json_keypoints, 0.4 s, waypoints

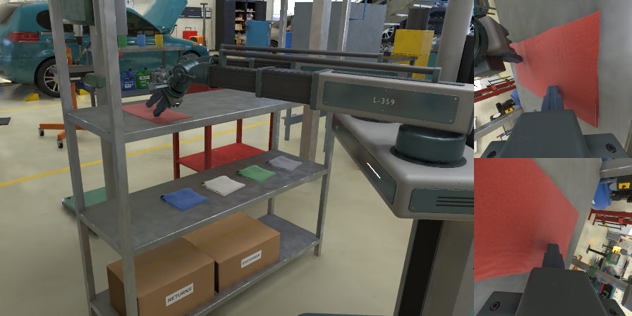R 799 -471 968, 67 -32 -67, 60 -29 74, 0. L 740 -330 968, 53 -53 -67, -47 48 -74, 0. Camera 447 947 1280, 1 -94 -34, -100 -2 3
{"right": {"points": [718.0, -432.9, 1047.8, 792.6, -468.4, 960.2, 804.7, -474.1, 975.1]}, "left": {"points": [677.0, -267.1, 1048.0, 735.5, -325.6, 960.4, 744.8, -335.2, 975.3]}}

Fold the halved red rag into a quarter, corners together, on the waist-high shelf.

{"right": {"points": [688.7, -388.9, 1046.6, 763.0, -424.2, 958.7, 775.1, -430.0, 973.5]}, "left": {"points": [648.3, -222.7, 1047.2, 706.2, -280.9, 959.0, 715.7, -290.7, 974.0]}}
